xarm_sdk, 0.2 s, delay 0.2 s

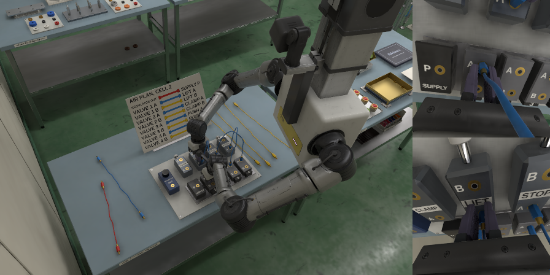R 370 -236 68, -6 26 -96, -95 -31 -2, 14. L 355 -108 66, 9 -26 -96, -95 -31 0, 14. Base. Camera 659 771 1422, -19 -63 -76, -97 25 4
right.set_servo_cartesian([370.0, -235.9, 67.7, -178.7, 15.4, -71.7])
right.set_gripper_position(127)
left.set_servo_cartesian([354.9, -108.5, 66.1, -179.9, -15.7, -72.1])
left.set_gripper_position(128)
base.move(0.0, 0.0, 0.0)

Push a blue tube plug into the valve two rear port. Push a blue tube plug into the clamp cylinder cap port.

right.set_servo_cartesian([370.7, -237.2, 69.8, -178.7, 15.4, -71.7])
right.set_gripper_position(263)
left.set_servo_cartesian([354.9, -106.5, 67.9, -179.8, -15.5, -72.1])
left.set_gripper_position(264)
base.move(0.2, 0.0, 0.0)
